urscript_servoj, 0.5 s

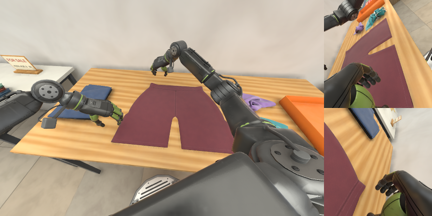R joints 68 35 -47 67 65 -66 -41, 675 -253 130, 31 -21 -93, 58 81 1, 52, tips 15 15 124, 21 82 126, 4 83 125, -12 81 122, -28 83 109. L joints 82 45 -80 105 110 -67 -45, 413 85 122, 1 0 -100, 18 98 0, 53, tips 15 -14 124, 21 -81 125, 4 -83 125, -12 -81 121, -27 -83 109. Torso joints 365. Base. Head -22 50. Camera 95 -29 529, 59 -24 -77, -38 -93 0
servoj([1.1802, 0.6042, -0.8156, 1.1774, 1.1410, -1.1567, -0.7186]) # right
rq_move(116) # right
set_thumb([0.015, 0.015, 0.124]) # right
set_index([0.021, 0.082, 0.126]) # right
set_middle([0.004, 0.083, 0.125]) # right
set_ring([-0.012, 0.081, 0.122]) # right
set_little([-0.028, 0.083, 0.109]) # right
servoj([1.4235, 0.7815, -1.3935, 1.8384, 1.9154, -1.1726, -0.7770]) # left
rq_move(115) # left
set_thumb([0.015, -0.014, 0.124]) # left
set_index([0.021, -0.081, 0.125]) # left
set_middle([0.004, -0.083, 0.125]) # left
set_ring([-0.012, -0.081, 0.121]) # left
set_little([-0.027, -0.083, 0.109]) # left
set_torso([0.365])
set_base([0.000, 0.000, 0.0000])
set_head([-0.3857, 0.8731])

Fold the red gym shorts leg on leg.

servoj([1.2015, 0.4294, -0.8353, 0.8893, 1.1601, -1.0309, -0.9659]) # right
rq_move(133) # right
set_thumb([0.015, 0.020, 0.124]) # right
set_index([0.021, 0.078, 0.126]) # right
set_middle([0.004, 0.079, 0.125]) # right
set_ring([-0.012, 0.079, 0.122]) # right
set_little([-0.028, 0.081, 0.109]) # right
servoj([1.3426, 0.7449, -1.3981, 1.7551, 1.9539, -1.2683, -1.0736]) # left
rq_move(132) # left
set_thumb([0.015, -0.019, 0.124]) # left
set_index([0.021, -0.077, 0.125]) # left
set_middle([0.004, -0.080, 0.125]) # left
set_ring([-0.012, -0.079, 0.122]) # left
set_little([-0.027, -0.080, 0.109]) # left
set_base([0.000, 0.000, 0.0001])
